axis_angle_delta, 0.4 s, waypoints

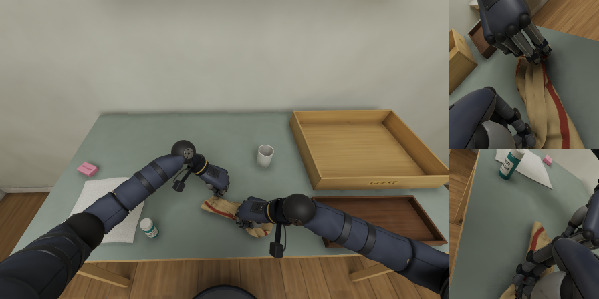R 354 -75 45, 0 0 -100, 45 90 0, 0, tips 16 48 120, 24 54 123, 5 56 124, -10 43 56, -22 41 51. L 469 25 35, 0 0 -100, 22 98 0, 0, tips 10 -52 119, 20 -40 120, 6 -44 65, -10 -42 58, -22 -41 53. Base. Head 0 49. Camera 128 0 673, 66 0 -75, 0 -100 0

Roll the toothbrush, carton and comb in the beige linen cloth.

right position: 0.0 -0.5 0.8; rotation: -0.14 0.84 0.52 0.1; thumb: 0.1 1.2 -0.7; index: -0.2 -0.7 -0.3; middle: 0.0 -0.8 -0.4; ring: 0.0 0.0 0.0; little: 0.0 0.0 0.0
left position: -0.3 0.1 0.6; rotation: -0.12 0.95 -0.30 0.1; thumb: 0.6 0.2 0.3; index: -0.2 -0.3 0.3; middle: 0.0 0.0 0.8; ring: 0.0 0.1 0.6; little: 0.0 0.1 0.6
base: 0.0 0.0 0.0
